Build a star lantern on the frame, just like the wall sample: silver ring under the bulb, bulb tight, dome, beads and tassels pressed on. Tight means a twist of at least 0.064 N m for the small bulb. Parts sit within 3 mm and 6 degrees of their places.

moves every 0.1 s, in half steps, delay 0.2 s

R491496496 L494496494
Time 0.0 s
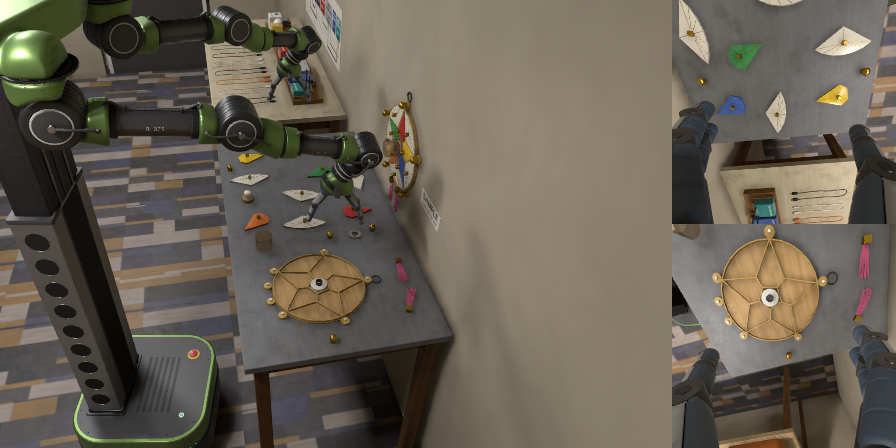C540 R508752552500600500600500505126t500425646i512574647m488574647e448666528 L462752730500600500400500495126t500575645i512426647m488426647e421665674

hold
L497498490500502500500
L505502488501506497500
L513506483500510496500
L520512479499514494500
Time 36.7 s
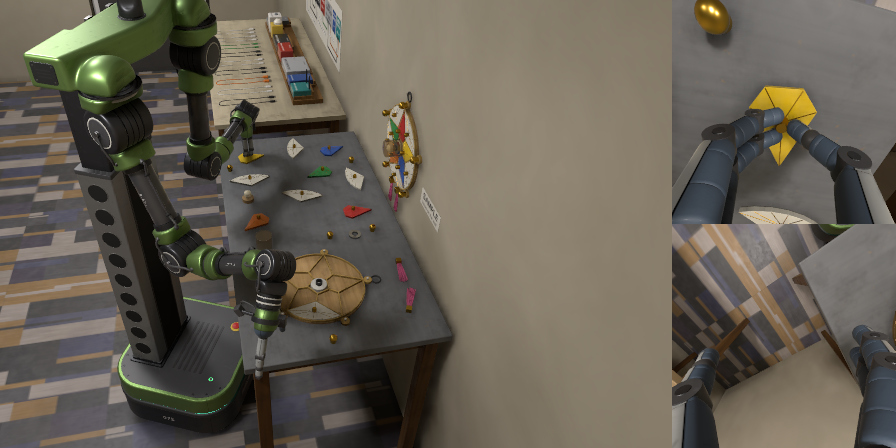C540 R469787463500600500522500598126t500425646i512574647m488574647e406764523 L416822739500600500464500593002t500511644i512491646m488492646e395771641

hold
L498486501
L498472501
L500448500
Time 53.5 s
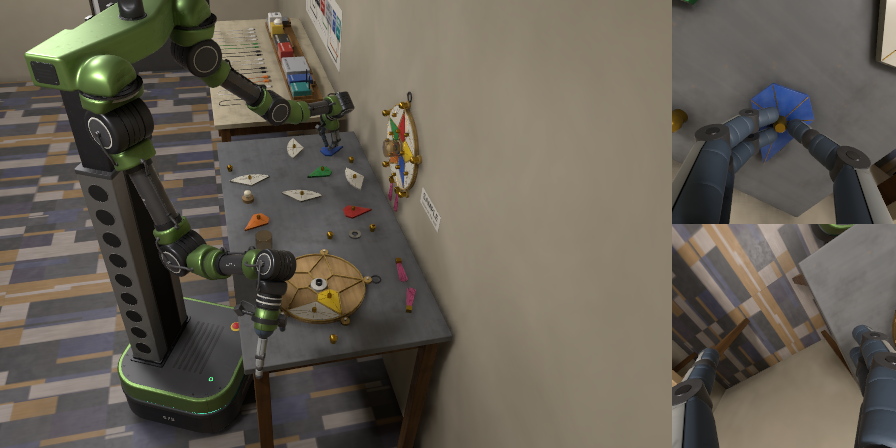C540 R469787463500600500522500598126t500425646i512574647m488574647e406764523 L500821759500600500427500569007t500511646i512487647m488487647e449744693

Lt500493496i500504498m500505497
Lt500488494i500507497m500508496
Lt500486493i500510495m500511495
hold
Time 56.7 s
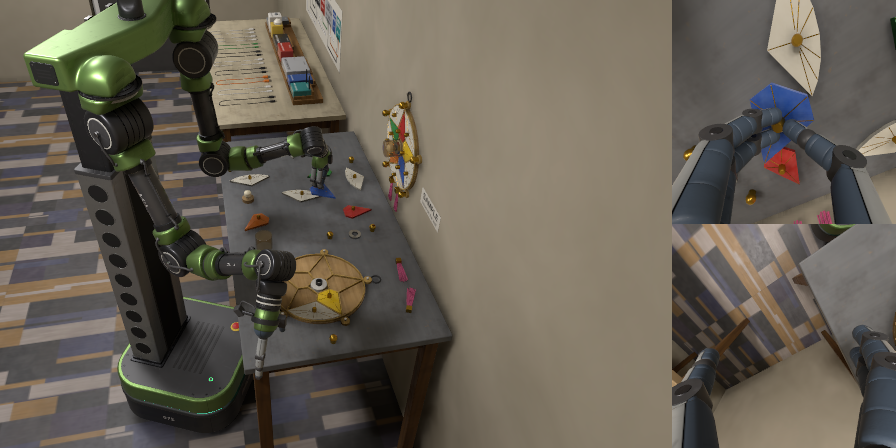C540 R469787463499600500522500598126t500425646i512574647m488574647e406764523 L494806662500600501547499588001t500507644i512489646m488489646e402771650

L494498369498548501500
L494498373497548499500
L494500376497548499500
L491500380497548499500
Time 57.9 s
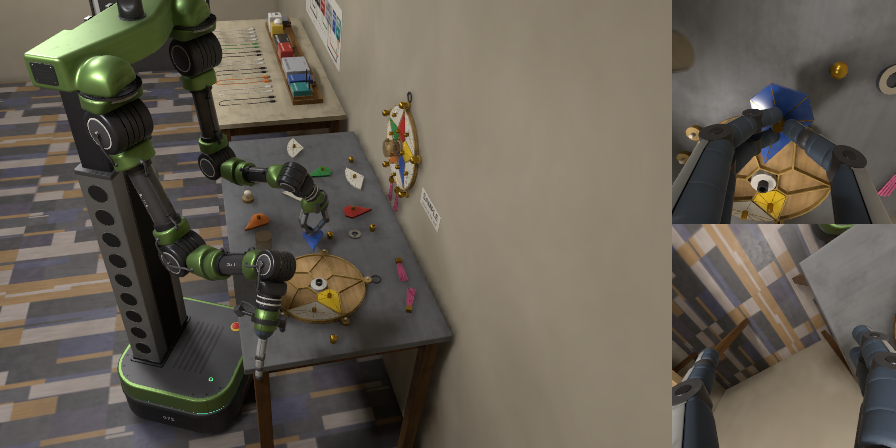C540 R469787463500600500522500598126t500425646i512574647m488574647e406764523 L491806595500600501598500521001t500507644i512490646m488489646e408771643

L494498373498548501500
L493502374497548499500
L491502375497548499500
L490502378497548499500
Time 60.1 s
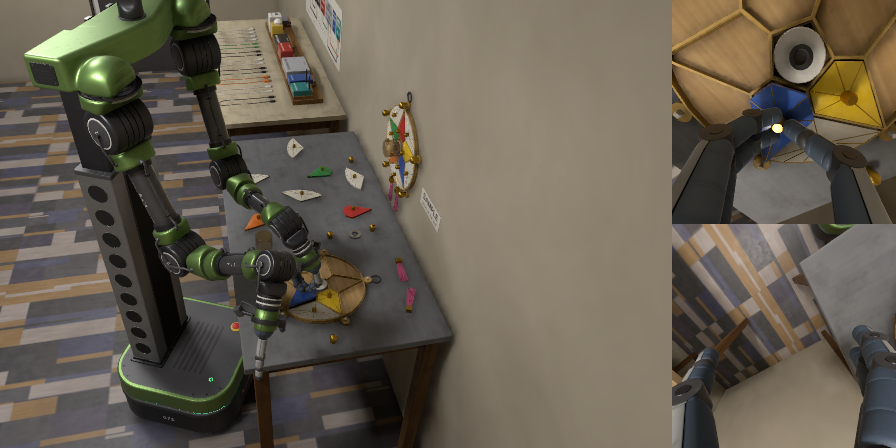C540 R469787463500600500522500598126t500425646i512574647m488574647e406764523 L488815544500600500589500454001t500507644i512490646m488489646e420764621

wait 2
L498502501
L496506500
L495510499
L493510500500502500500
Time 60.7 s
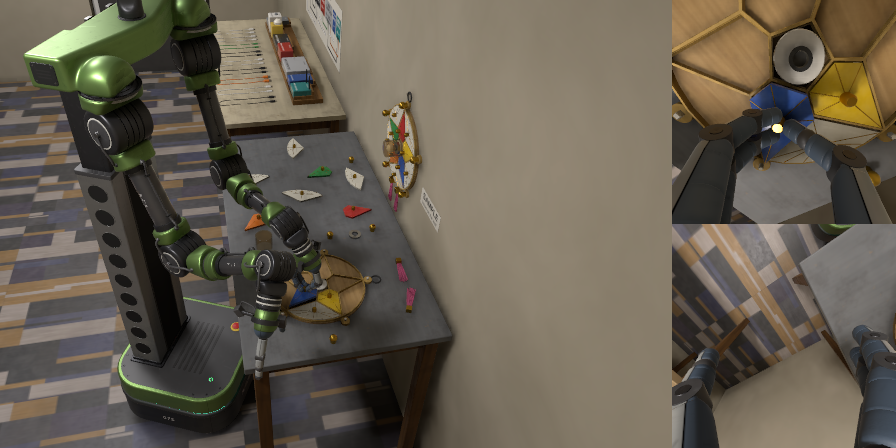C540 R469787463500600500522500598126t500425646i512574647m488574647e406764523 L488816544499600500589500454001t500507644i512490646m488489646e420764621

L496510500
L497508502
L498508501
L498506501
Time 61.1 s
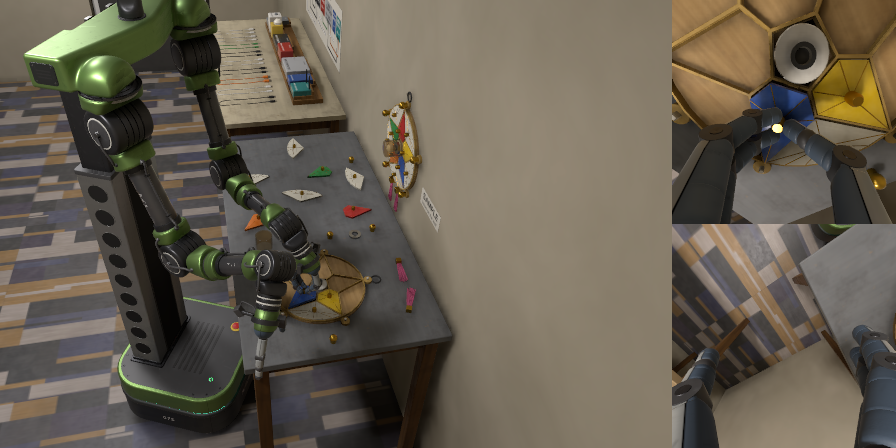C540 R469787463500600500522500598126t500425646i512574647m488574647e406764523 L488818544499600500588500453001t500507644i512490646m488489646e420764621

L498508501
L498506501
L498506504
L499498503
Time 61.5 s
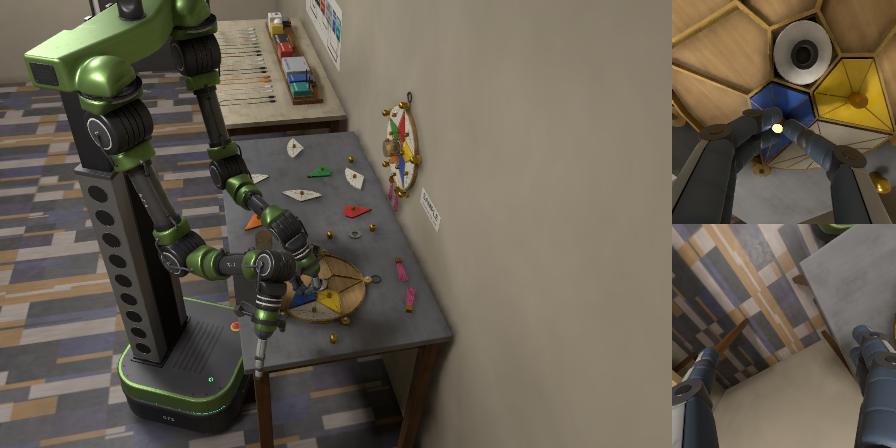C540 R469787463500600500522500598126t500425646i512574647m488574647e406764523 L488819543499600500588500453001t500507644i512490646m488489646e420764621

L497496502
L497496502
hold
hold
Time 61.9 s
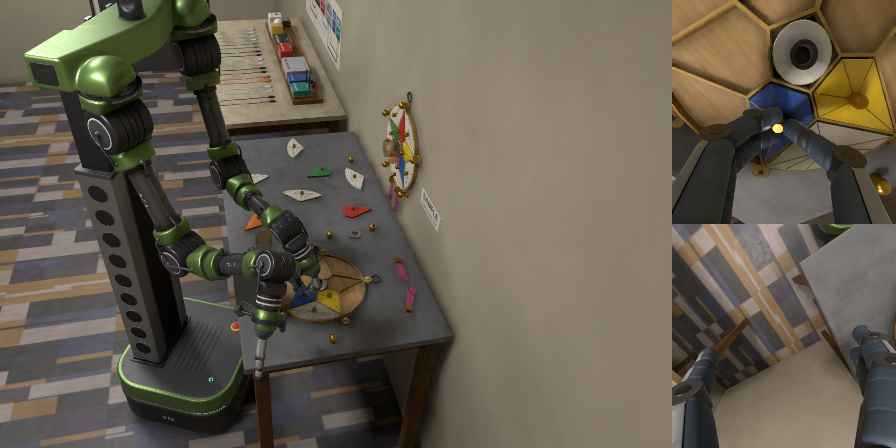C540 R469787463500600500522500598126t500425646i512574647m488574647e406764523 L488819543499600500588501453000t500507644i512490646m488490646e420764621

hold
Lt500489495
Lt500495497i500504498m500505498
Lt500506500i500495500m500496500
Lt500514501i500490501m500490501
Lt500515501i500489501m500489500
Li500490501m500490500
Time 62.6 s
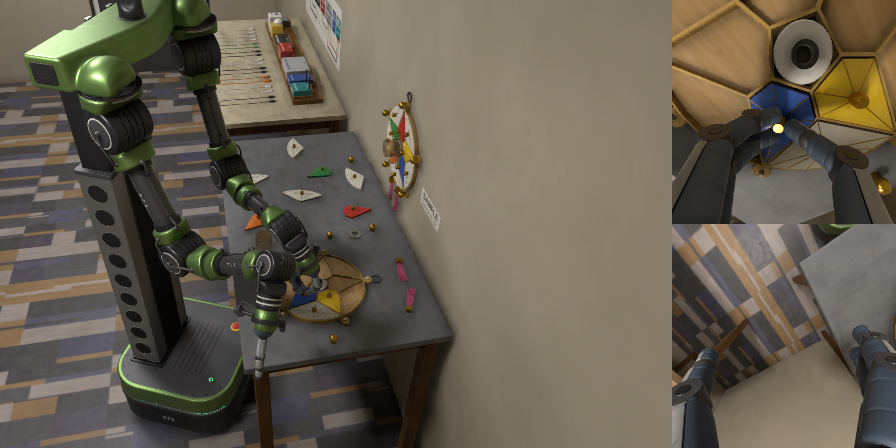C540 R469787463500600500522500598126t500425646i512574647m488574647e406764523 L488819543499600500588501453008t500512644i512487646m488487646e420764621

Lt500505500i500496500m500496500
Lt500501500
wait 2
L499486503
L499472503
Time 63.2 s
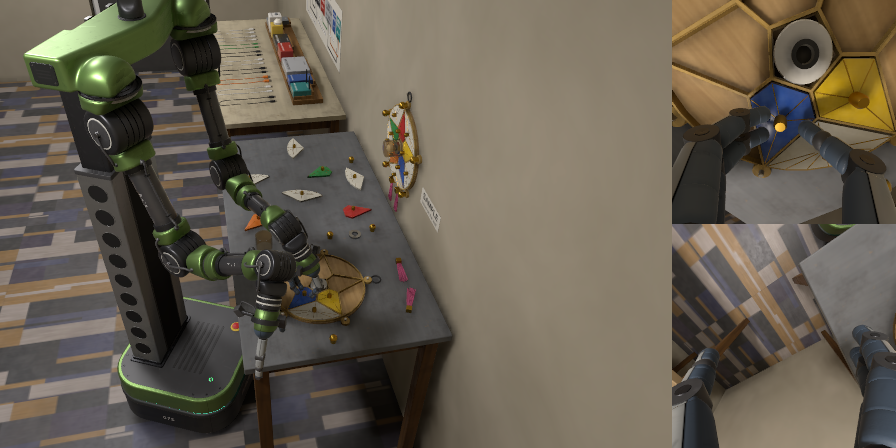C540 R469787463500600500522500598126t500425646i512574647m488574647e406764523 L488819543499600500588501453027t500523645i512479646m488478647e420764621

L498454515499494498500
L495444531500488500500
L495450554500476500500
L495462577500468500500
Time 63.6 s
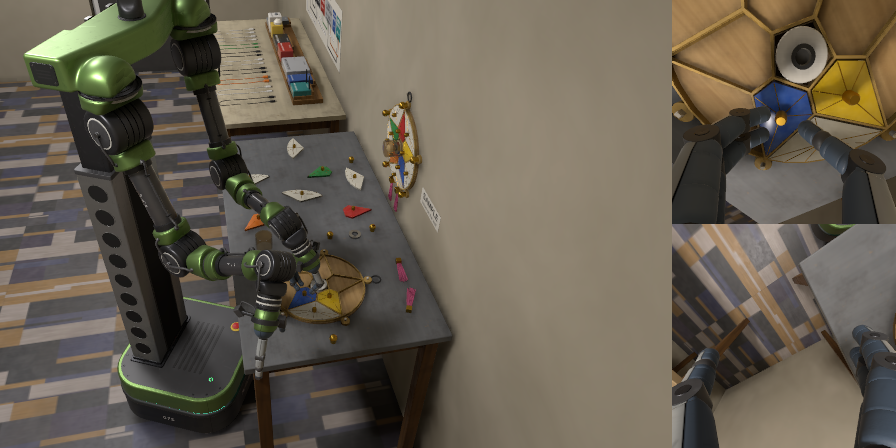C540 R469787463500600500522500598126t500425646i512574647m488574647e406764523 L487812546500600499590500457027t500523645i512479646m488478647e419765622

L492480593500462500500
L492488600500460500500
L491496598501458502500
L493498597503458501500
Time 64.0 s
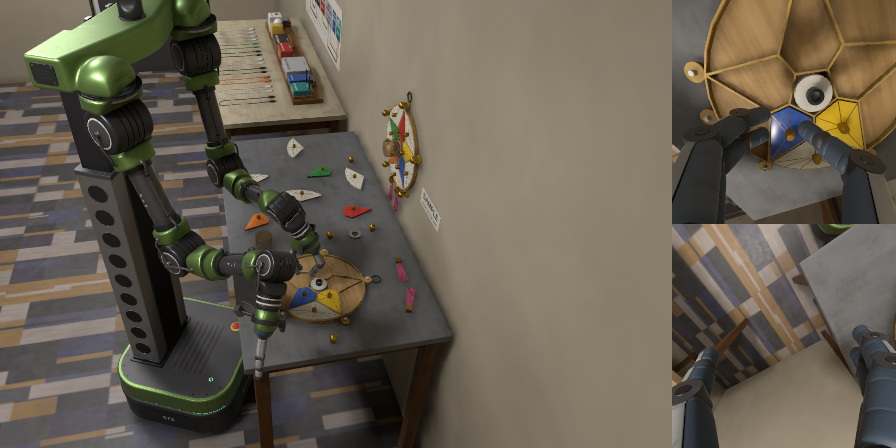C540 R469787463500600500522500598126t500425646i512574647m488574647e406764523 L486808559500600499597500475027t500523645i512479646m488478647e415768630

L494498596503458501500
L496496595502458499500
L494496596502458499500
L491498598502458499500
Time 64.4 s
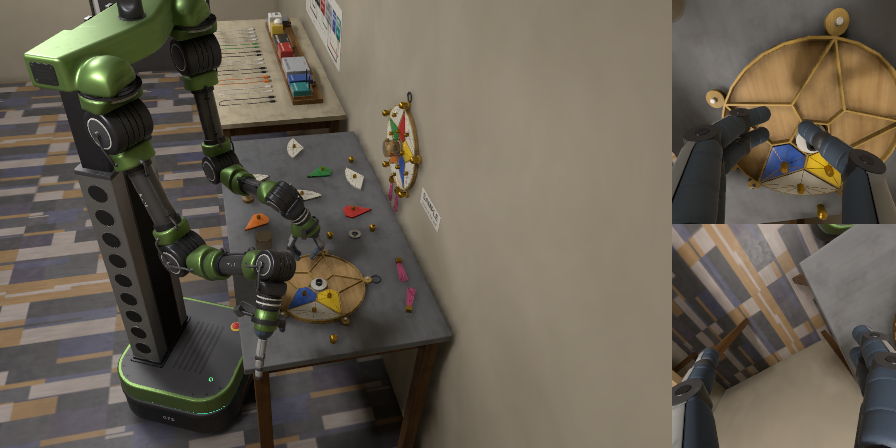C540 R469787463500600500522500598126t500425646i512574647m488574647e406764523 L486808576500600499600500500027t500523645i512479646m488478647e410770638

L488500598500458500500
L487500596500460500500
L488502593500460500500
L490504592503460501500
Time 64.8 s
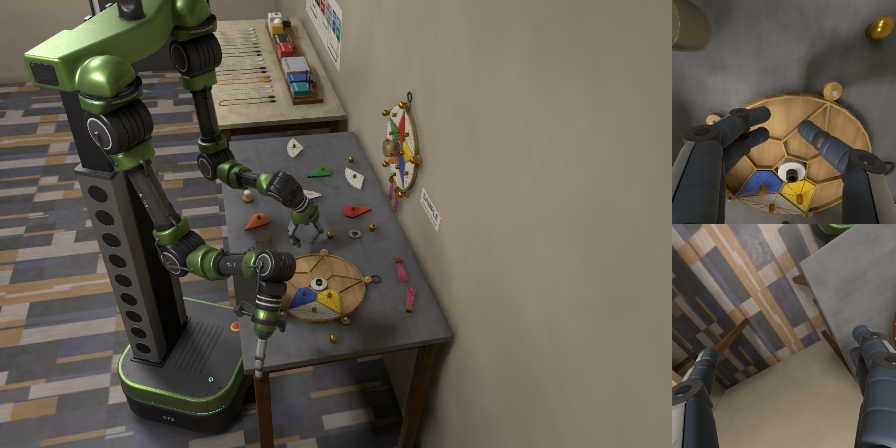C540 R469787463500600500522500598126t500425646i512574647m488574647e406764523 L484808593500600499597500525027t500523645i512479646m488478647e404771645

L491502594503458501500
L493498597503458501500
L491498598502458499500
L488498598502458499500
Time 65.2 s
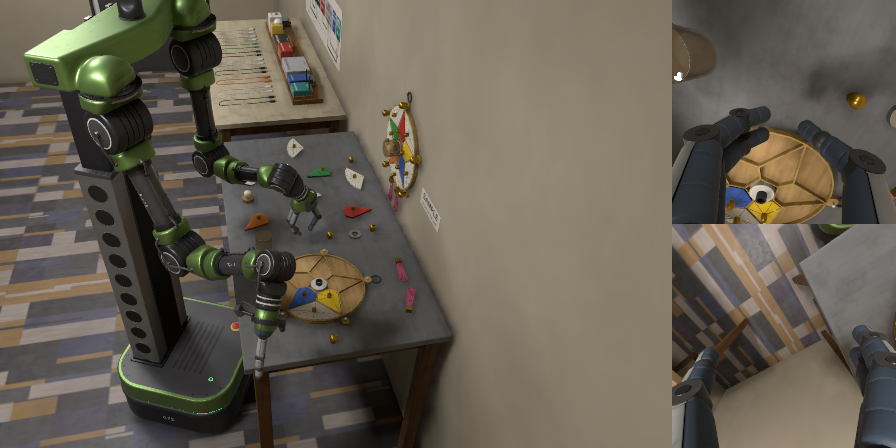C540 R469787463500600500522500598126t500425646i512574647m488574647e406764523 L483808609500600500588500548027t500523645i512479646m488478647e399772650

L485498597500458500500
L486496599500458500500
L490496597500460500500
L493498597503460501500
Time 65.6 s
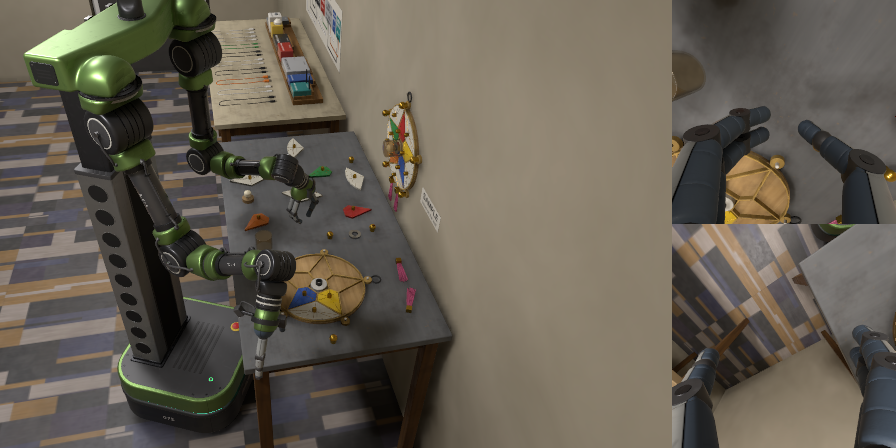C540 R469787463500600500522500598126t500425646i512574647m488574647e406764523 L481807628500600499571500571027t500523645i512479646m488478647e393771653

L495500594503458501500
L495502594503458501500
L492502596502458499500
L488500598502460499500
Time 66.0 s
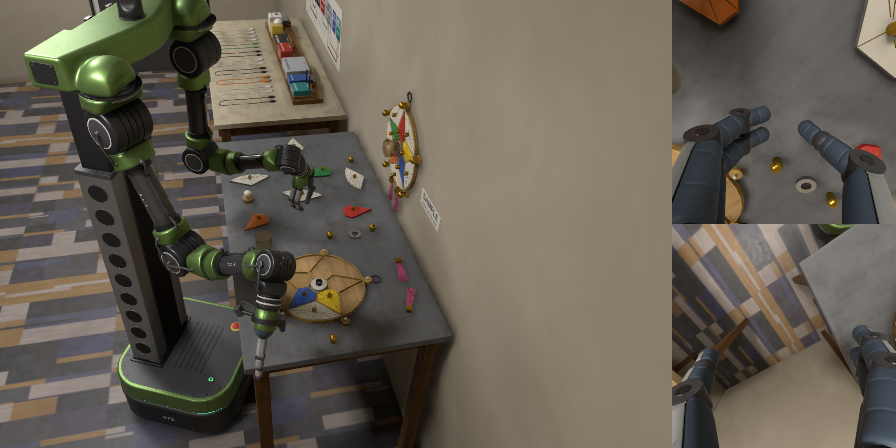C540 R469787463500600500522500598126t500425646i512574647m488574647e406764523 L480808644500600500551500586027t500523645i512479646m488478647e390771653

L487500596502458499500
L491500594503458501500
L491504594503458501500
L491506594501460502500
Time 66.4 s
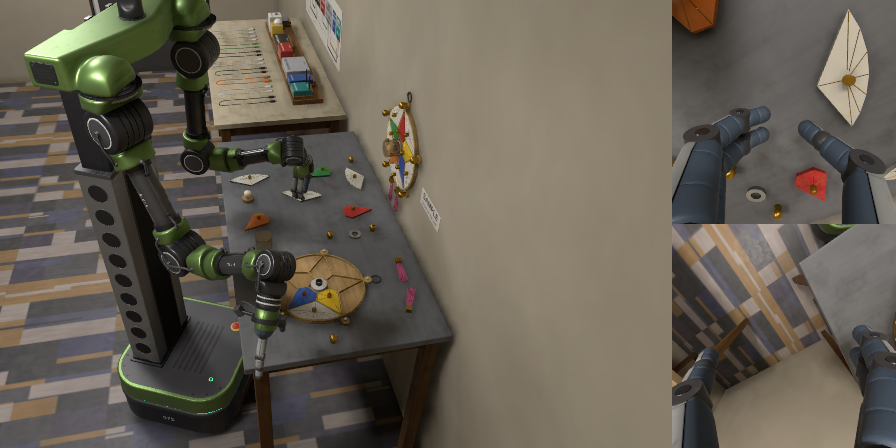C540 R469787463500600500522500598126t500425646i512574647m488574647e406764523 L478808658500600500531500595027t500523645i512479646m488478647e389771652

L490516589500464500500
L491526580502468499500
L494532560502476499500
L497534539502484499500
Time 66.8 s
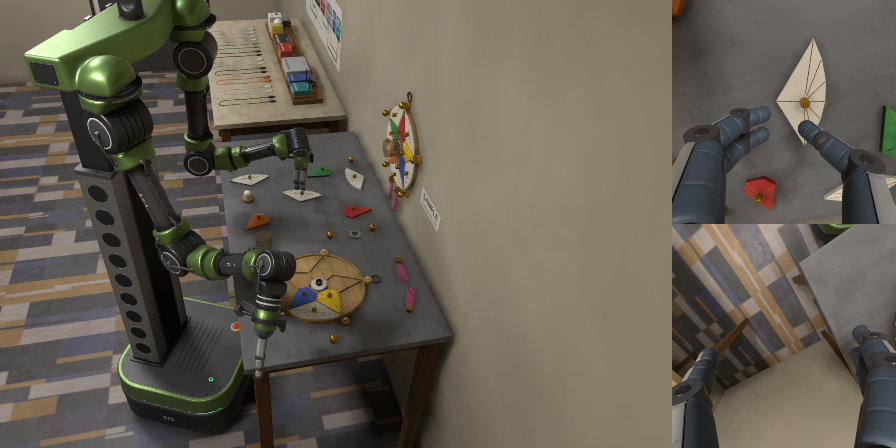C540 R469787463500600500522500598126t500425646i512574647m488574647e406764523 L477810674500600500509500600027t500523645i512479646m488478647e391771650

L500530519
L500526507
L498516501
L497508499
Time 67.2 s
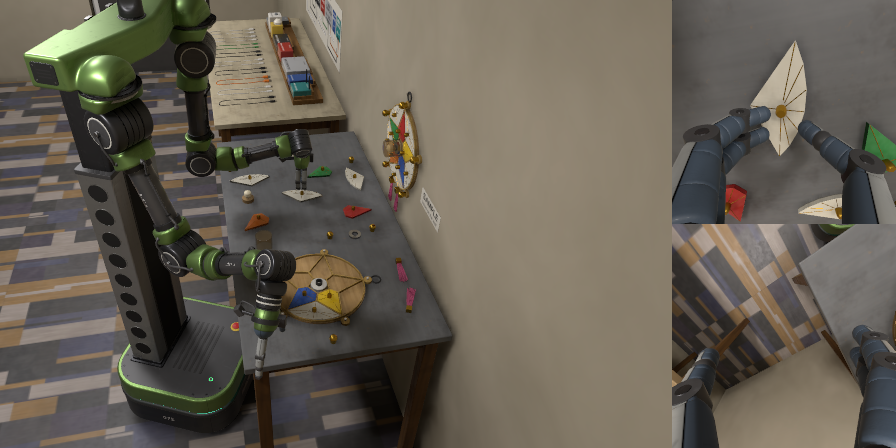C540 R469787463500600500522500598126t500425646i512574647m488574647e406764523 L477816679500600500502500600027t500523645i512479646m488478647e391771650

hold
hold
hold
hold
hold
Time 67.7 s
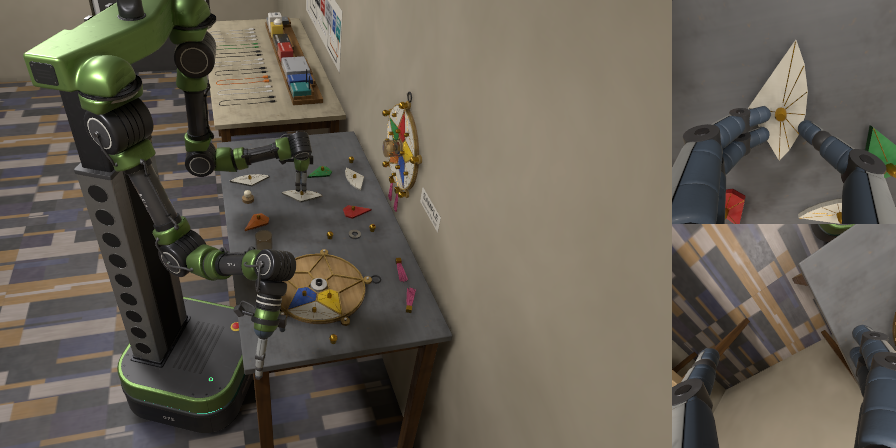C540 R469787463500600500522500598126t500425646i512574647m488574647e406764523 L477817678500600500502500600027t500523645i512479646m488478647e391771650

hold
L497500499
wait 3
L500502500
L500506500
L500510500498500501500
L500512500
L498514501
L498514501
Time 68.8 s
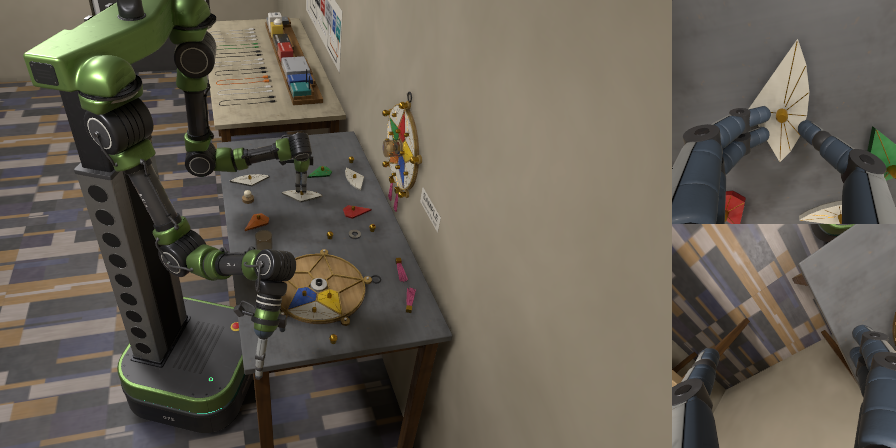C540 R469787463500600500522500598126t500425646i512574647m488574647e406764523 L477818678500600500502500600027t500523645i512479646m488478647e391771650

L498514501
L501512502
L501512502
L501510502
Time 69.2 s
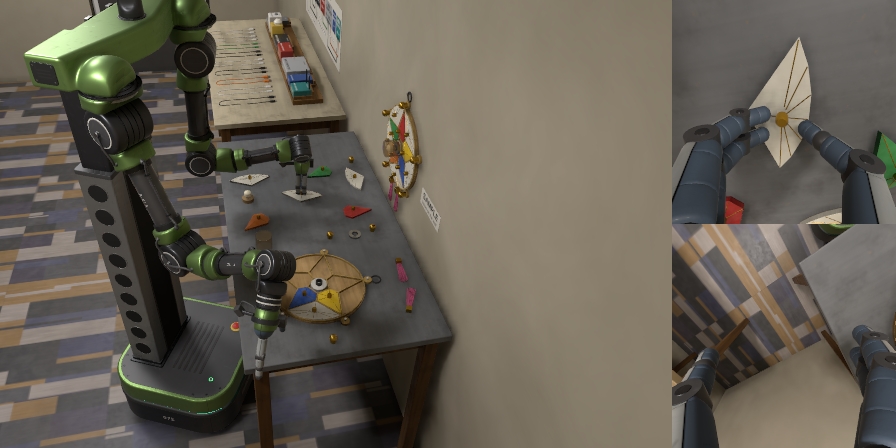C540 R469787463500600500522500598126t500425646i512574647m488574647e406764523 L477821678500600500502500600027t500523645i512479646m488478647e391771650

hold
hold
hold
L498500501t500497500i500503500m500503500
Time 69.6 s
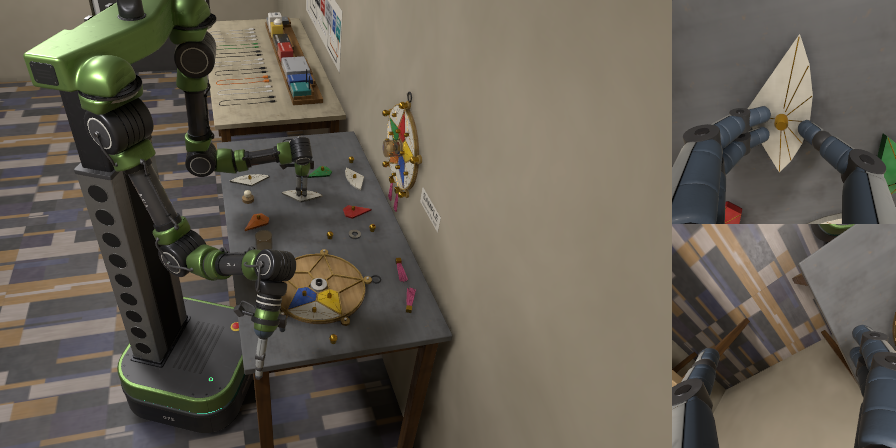C540 R469787463500600500522500598126t500425646i512574647m488574647e406764523 L477823678500600500502500600027t500523645i512479646m488478647e391771650

Lt500496500i500505500m500505500
Lt500496500
Lt500496500i500505500m500505500
Lt500496500i500505500m500505500
Lt500496500i500505500m500505500
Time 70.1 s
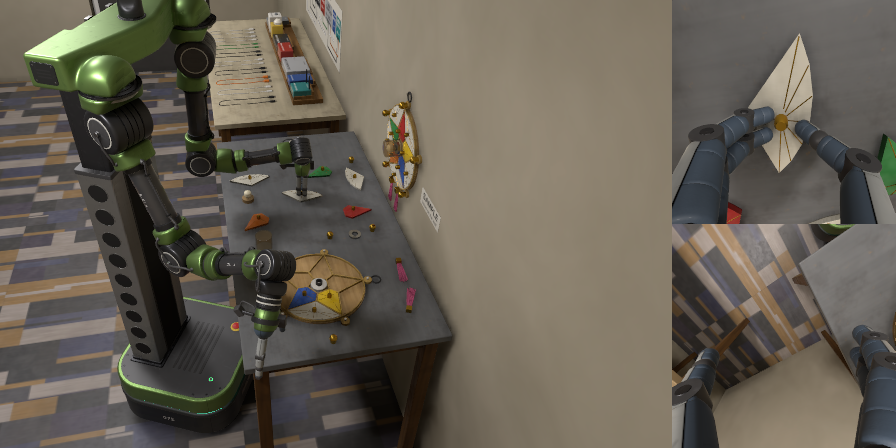C540 R469787463500600500522500598126t500425646i512574647m488574647e406764523 L477823678500600500502500600019t500519645i512483646m488483647e391771650

Lt500496500i500505500m500505500
Lt500496500i500505500m500505500
Lt500496500i500505500m500505500
Lt500498500i500505500m500505500
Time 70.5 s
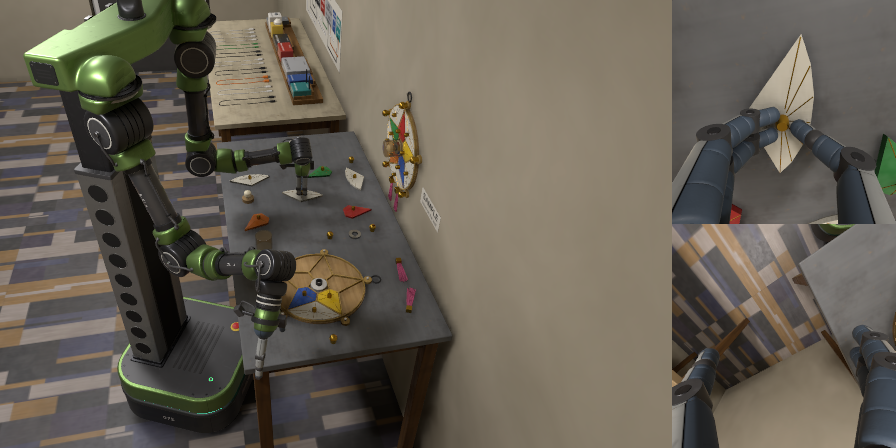C540 R469787463500600500522500598126t500425646i512574647m488574647e406764523 L477823678500600500502500600009t500514645i512488647m488489647e391771650

Lt500501500i500500499m500505500
Lt500498499i500503499m500501499
Lt500492497i500506497m500504498
Lt500489496i500508497m500504497
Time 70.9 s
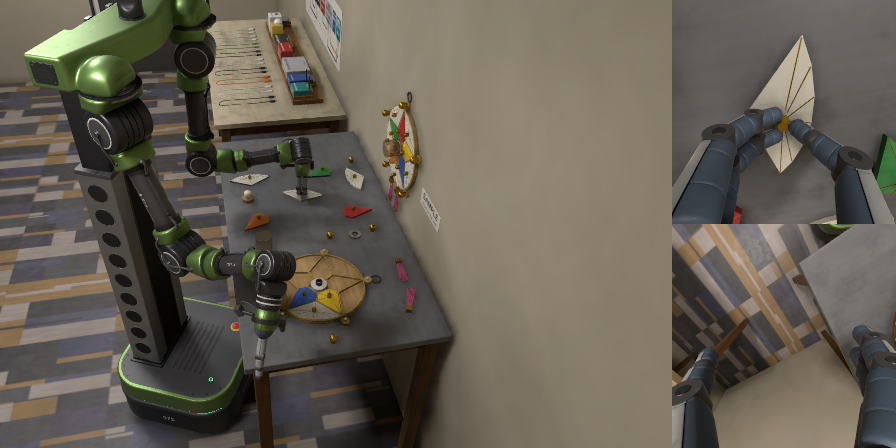C540 R469787463500600500522500598126t500425646i512574647m488574647e406764523 L477823678500600500502500600006t500514646i512490647m488493647e391771650

Lm500505498
Lt500492497i500508497
hold
hold
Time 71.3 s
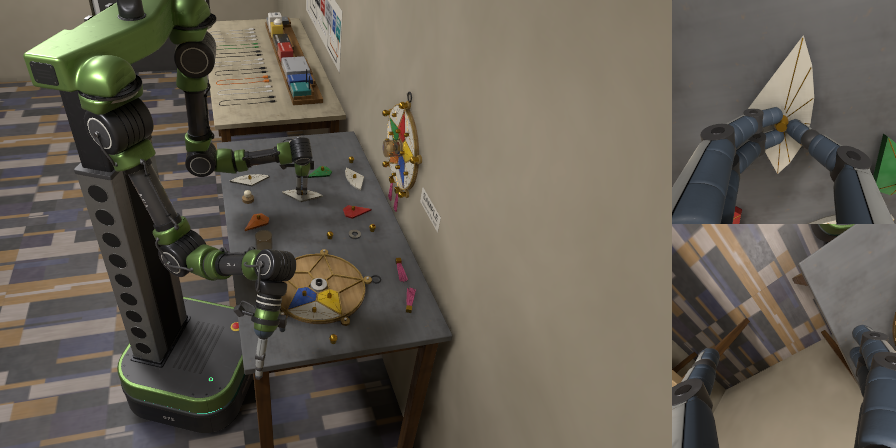C540 R469787463500600500522500598126t500425646i512574647m488574647e406764523 L477823678500600500502500600002t500511645i512490647m488494646e391771650

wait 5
L497486499
L497470499
L499446498
L502430492500502500500
L509424469500512500500
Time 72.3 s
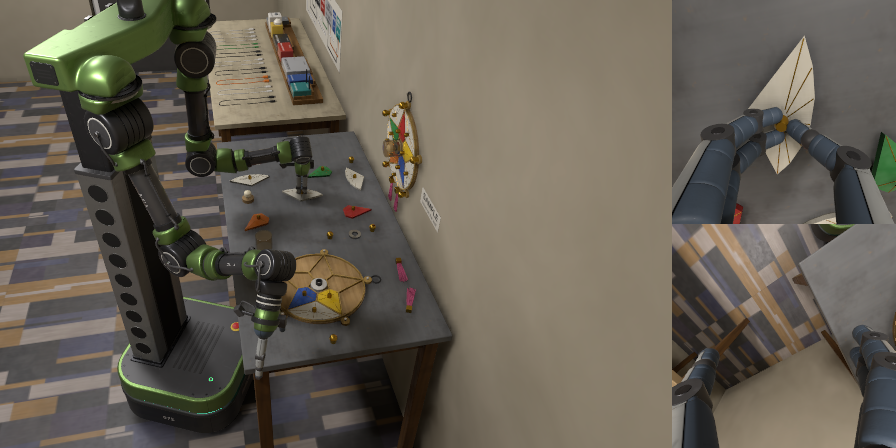C540 R469787463500600500522500598126t500425646i512574647m488574647e406764523 L477820678500600500502500600002t500511645i512490647m488494646e391771650

L516430441500524500500
L527452416500534500500t500492496i500509496
L533474403500540500500t500491496i500510496m500504498
L538490399500542500500t500490495i500512495m500505497
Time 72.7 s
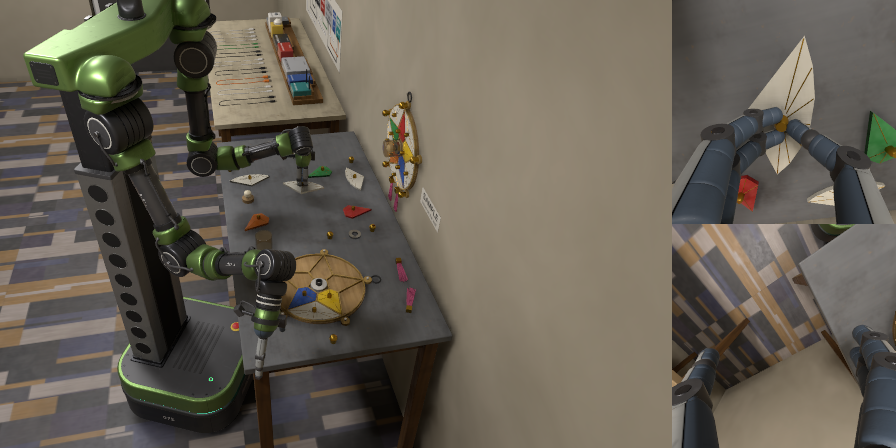C540 R469787463500600500522500598126t500425646i512574647m488574647e406764523 L480807670500600500514500599002t500511645i512490647m488494646e394771651

L538496396498544501500t500489495m500506497
L535498395498544501500
L535500395497544499500t500490496m500505498
L535500395497542499500
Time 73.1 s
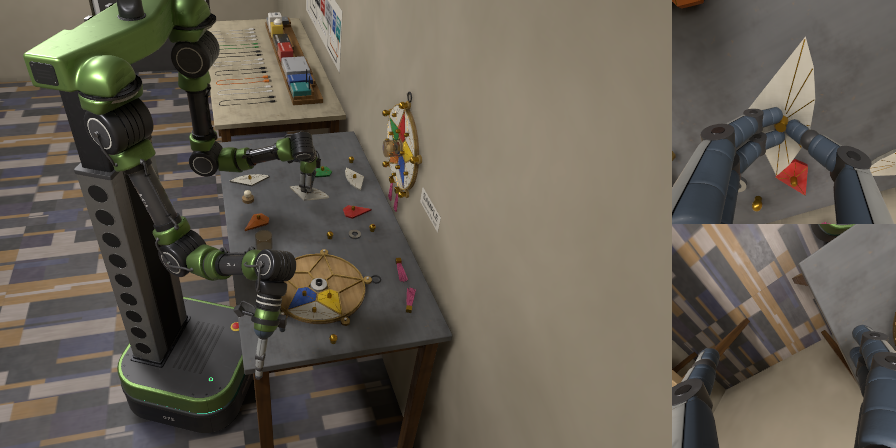C540 R469787463499600500522500598126t500425646i512574647m488574647e406764523 L486806654499600501535500594001t500510644i512490647m488494645e398772651

L536500392497542499500
L536500392499542498500
L534500393499544498500
L534500396498544501500
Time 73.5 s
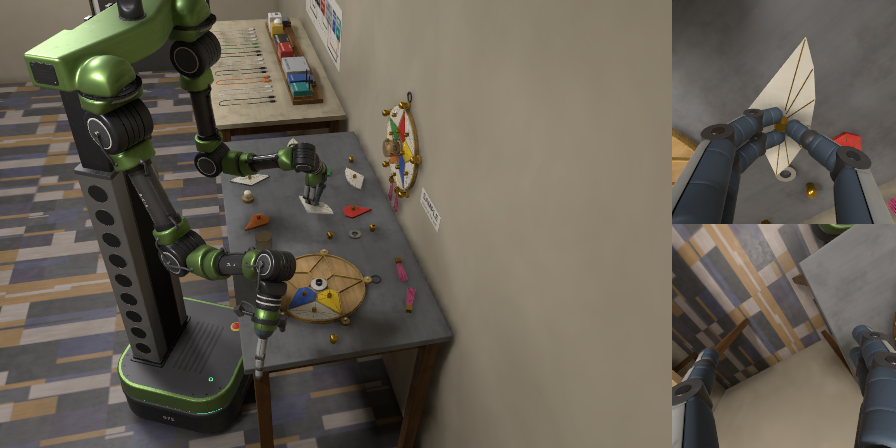C540 R469787463500600500522500598126t500425646i512574647m488574647e406764523 L492806636500600500558500581001t500510644i512490647m488494645e404771648

L535498398498544501500
L535496398497542499500
L535496398499542498500
L535498398497542499500
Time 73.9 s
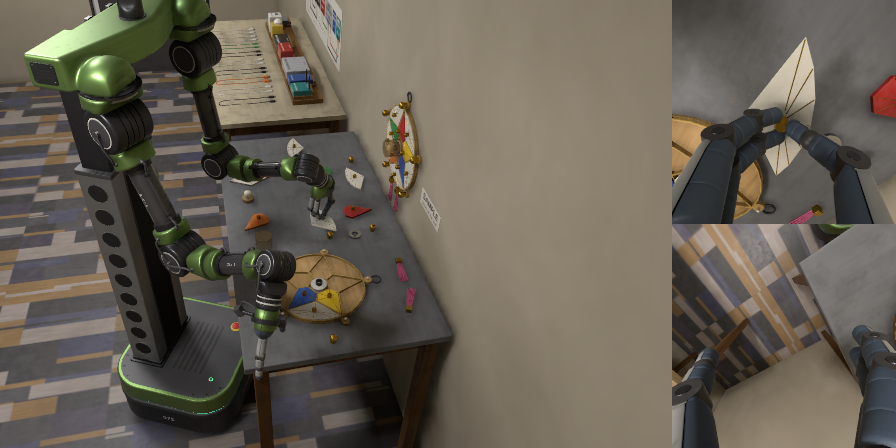C540 R469787463500600500522500598126t500425646i512574647m488574647e406764523 L500806615499600501579500561001t500510644i512490647m488494645e412770643

L535500398497544499500i500513494
L532500397497544499500
L528500395499544498500
L530498394499542498500
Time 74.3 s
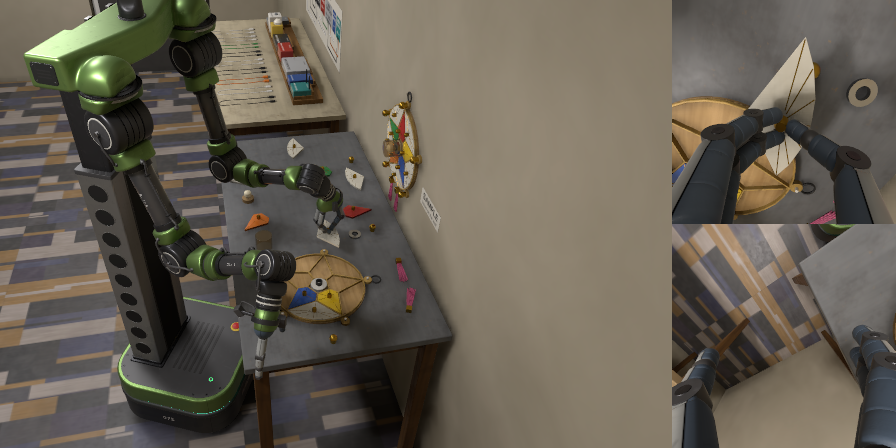C540 R469787463500600500522500598126t500425646i512574647m488574647e406764523 L506806597499600500592500539001t500510644i512490646m488494645e419768637

L533498395499542498500
L535498395497542499500
L537498397498544501500
L538496399498544501500
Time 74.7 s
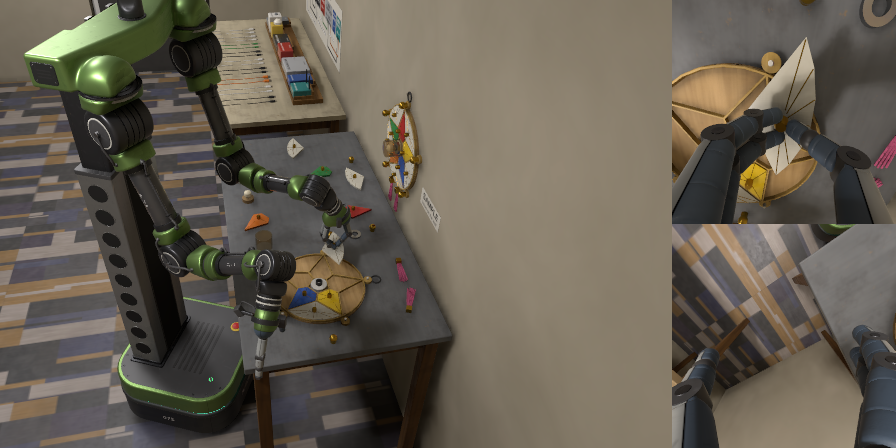C540 R469787463500600500522500598126t500425646i512574647m488574647e406764523 L511806581500600501599500517001t500510644i512490646m488494645e427764628

L539494400499542498500
L538494399499542498500
L538500399497542499500
L532516409497538499500
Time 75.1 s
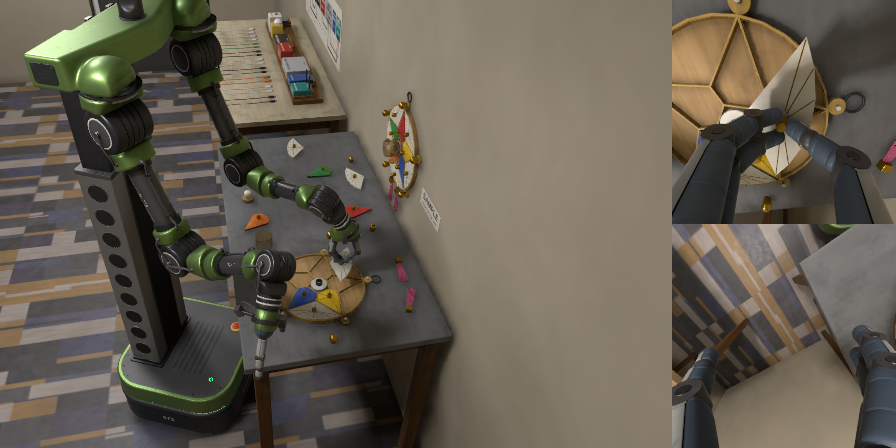C540 R469787463500600500522500598126t500425646i512574647m488574647e405764523 L518806563499600501600501491001t500510644i512490646m488494645e436757618

L525532429497530499500
L514544457499518498500
L507546480497510499500
L501540495
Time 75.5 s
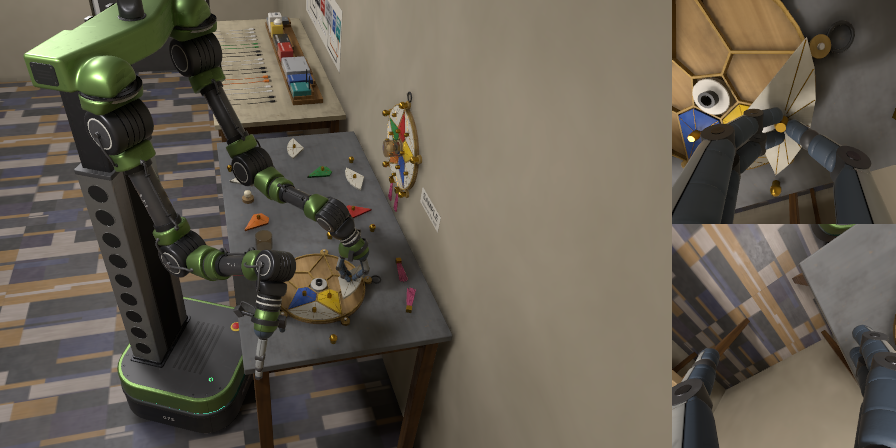C540 R469787463500600500522500598126t500425646i512574647m488574647e405764523 L524810546499600501595501469001t500510644i512490646m488494645e443749610

L498532501
Lt500494498i500511495m500501500
hold
hold
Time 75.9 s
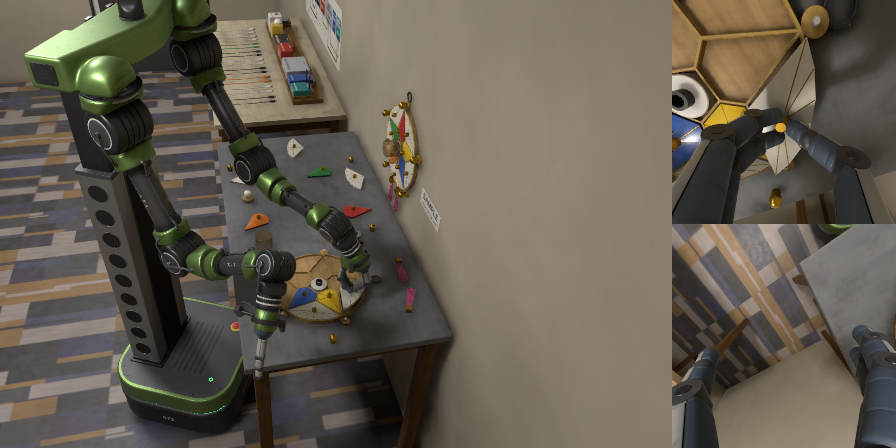C540 R469787463500600500522500598126t500425646i512574647m488574647e405764523 L524816545499600500595501468001t500510644i512490646m488494645e444748609

Li500510496
hold
hold
hold
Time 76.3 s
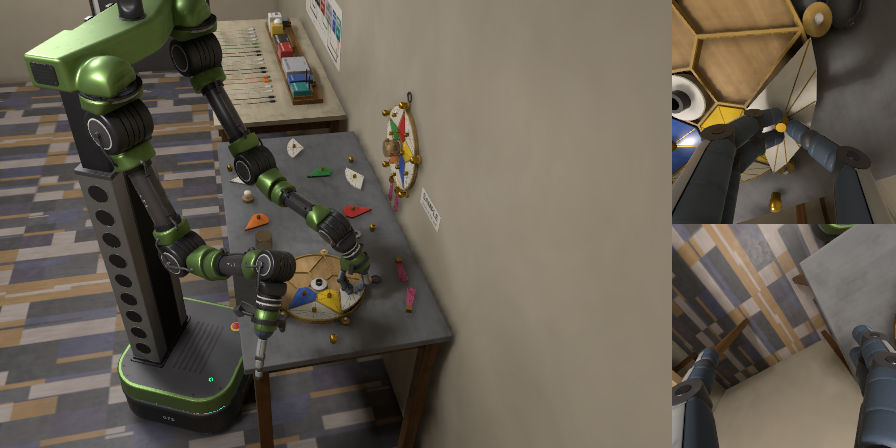C540 R469787463500600500522500598126t500425646i512574647m488574647e405764523 L524817545500600500595500468002t500511645i512490646m488494646e444748609

L498498504
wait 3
L499498503
L497502502
L496506500500498500500
L496510500
L496512500
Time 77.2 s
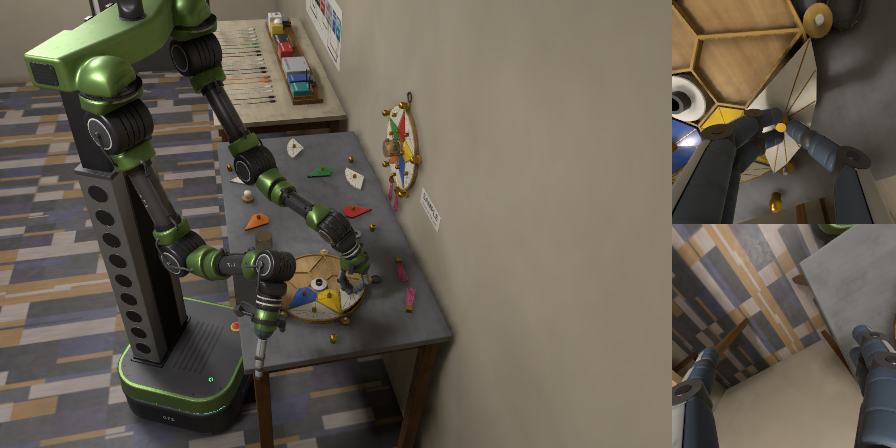C540 R469787463500600500522500598126t500425646i512574647m488574647e405764523 L524817546500600500595500468002t500511645i512490646m488494646e444748609

L497512502
L498510501
L500508500
L498508501
